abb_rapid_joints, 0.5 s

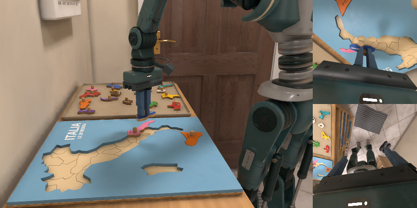R joints 96 34 -61 119 -69 115 -90, 332 -120 386, 0 0 -100, 0 -100 0, 110. L joints 25 122 -86 118 -82 29 2, 129 542 90, 0 1 -100, -16 99 1, 10. Torso joints 500. Base. Camera -531 973 375, 77 -55 -32, -59 -81 0
T_ROB_R: MoveAbsJ [95.6,34.3,-61.3,118.6,-69.1,115.0,-89.8], vmax, fine, tool0;
T_ROB_R: g_MoveTo 110.0;
T_ROB_L: MoveAbsJ [24.9,122.2,-86.2,118.5,-82.0,28.6,2.3], vmax, fine, tool0;
T_ROB_L: g_MoveTo 10.5;
Set_torso [500.1];
Set_base [0.0,0.0,0.0];

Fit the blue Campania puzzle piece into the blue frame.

T_ROB_R: MoveAbsJ [95.6,34.3,-61.3,118.6,-69.1,115.0,-89.7], vmax, fine, tool0;
T_ROB_L: MoveAbsJ [23.7,116.4,-91.7,112.8,-82.8,22.7,3.1], vmax, fine, tool0;
T_ROB_L: g_MoveTo 0.3;
Set_base [0.1,0.0,0.0];
